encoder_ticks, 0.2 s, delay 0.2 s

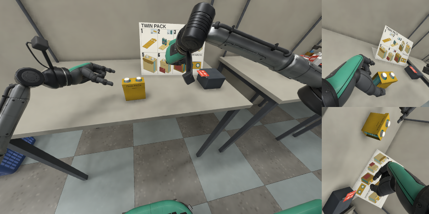R joints 106 50 -77 114 48 -83 -18, 610 -203 186, 54 -67 -52, 60 73 -33, 4, tips 15 33 124, 16 61 125, 6 43 74, -10 40 66, -21 39 60. L joints 48 33 -16 100 73 -57 48, 627 98 132, 2 -90 -43, -100 -3 0, 57, tips 15 2 124, 15 -98 126, 6 -44 73, -10 -41 65, -22 -39 58. Torso joints 156. Base. Head -12 32. Camera 192 -18 376, 68 -17 -72, -19 -98 5
3257,2618,1169,3341,2594,1100,1844,4,15,33,124,16,61,125,6,43,74,-10,40,66,-21,39,60,2589,2418,1861,3186,2878,1400,2589,57,15,2,124,15,-98,126,6,-44,73,-10,-41,65,-22,-39,58,156,0,0,2048,1917,2413

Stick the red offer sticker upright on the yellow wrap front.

3268,2695,1161,3329,2675,1126,1581,5,15,32,125,15,61,126,6,43,73,-10,41,65,-21,39,59,2735,2421,1766,3177,2785,1269,2659,57,15,2,124,15,-97,125,6,-44,74,-10,-41,65,-22,-39,60,156,0,0,2048,1917,2413
